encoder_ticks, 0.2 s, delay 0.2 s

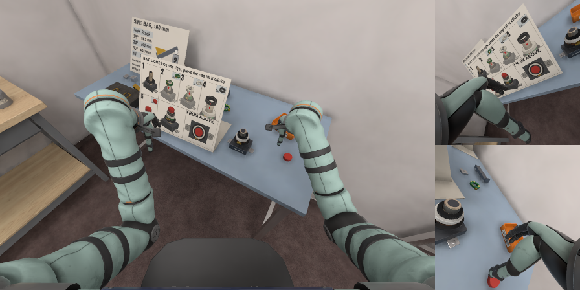R joints 26 18 -8 108 44 -117 70, 508 -232 980, 0 1 -100, 97 -24 0, 62, tips 12 2 104, 18 76 105, 4 76 106. L joints 28 -7 6 129 56 -155 62, 432 193 1064, 0 0 -100, -100 0 0, 81, tips 13 10 103, 18 -89 104, 3 -90 105. Torso joints 341. Base. Head 0 50. Camera 90 -1 1464, 61 0 -79, 0 -100 0
2349,2249,1952,3274,2543,716,2846,62,12,2,104,18,76,105,4,76,106,2368,1966,2113,3517,2684,282,2754,81,13,10,103,18,-89,104,3,-90,105,341,0,0,2048,2047,2617

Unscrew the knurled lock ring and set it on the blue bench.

2461,2142,1889,3183,2475,550,3108,62,12,2,104,18,77,105,4,77,106,2367,1966,2112,3517,2684,282,2754,81,13,10,103,18,-89,104,3,-90,105,341,0,0,2048,2047,2617
